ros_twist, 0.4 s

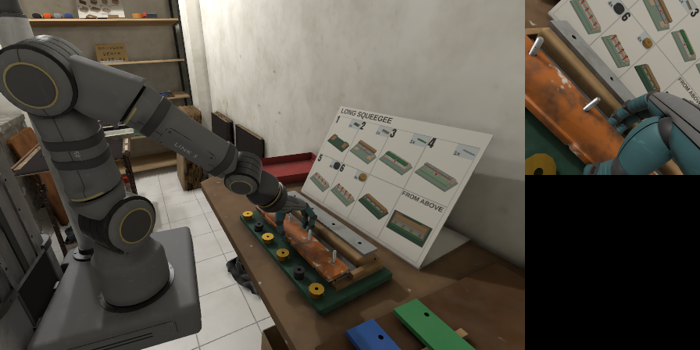R 410 -14 901, 7 1 -100, 98 18 7, 46, tips 13 10 105, 18 68 105, 4 69 105. Base. Camera 204 -505 1280, 24 88 -40, 96 -29 -5

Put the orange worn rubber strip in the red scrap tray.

twist: {linear: {x: -0.002, y: 0.000, z: 0.000}, angular: {x: 0.00, y: 0.00, z: 0.00}}
gripper: {position: 0.032}
thumb: {thumb_x: 0.000, thumb_y: 0.000, thumb_z: 0.000}
index: {index_x: 0.000, index_y: 0.000, index_z: 0.000}
middle: {middle_x: 0.000, middle_y: 0.000, middle_z: 0.000}
cmd_vel: {linear: {x: 0.000, y: 0.000}, angular: {z: 0.000}}
